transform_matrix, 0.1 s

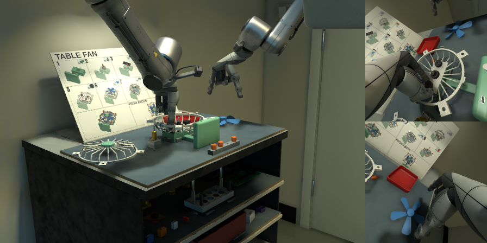R 664 -261 112, 0 0 -100, 99 13 0, 74, tips 9 -10 133, 17 112 134, 6 47 80, -11 43 71. L 623 4 63, 0 0 -100, -83 56 0, 9, tips 15 -31 134, 17 -65 136, 7 -47 80, -11 -44 71. Camera -245 675 346, 75 -62 -25, -64 -77 -2
right matrix: -0.129 0.992 -0.001 0.664 0.992 0.129 0.003 -0.261 0.003 0.000 -1.000 0.112; gripper: 0.074; thumb: 0.009 -0.010 0.133; index: 0.017 0.112 0.134; middle: 0.006 0.047 0.080; ring: -0.011 0.043 0.071
left matrix: -0.557 -0.830 0.003 0.623 -0.830 0.557 -0.003 0.004 0.001 -0.004 -1.000 0.063; gripper: 0.009; thumb: 0.015 -0.031 0.134; index: 0.017 -0.065 0.136; middle: 0.007 -0.047 0.080; ring: -0.011 -0.044 0.071

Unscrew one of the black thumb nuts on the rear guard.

right matrix: -0.129 0.992 -0.001 0.664 0.992 0.129 0.002 -0.261 0.002 0.000 -1.000 0.113; ring: -0.011 0.044 0.071
left matrix: -0.197 -0.980 0.003 0.623 -0.980 0.197 -0.001 0.004 0.001 -0.003 -1.000 0.063; gripper: 0.000; thumb: 0.016 -0.045 0.131; index: 0.018 -0.056 0.132; middle: 0.007 -0.047 0.076; ring: -0.011 -0.044 0.068
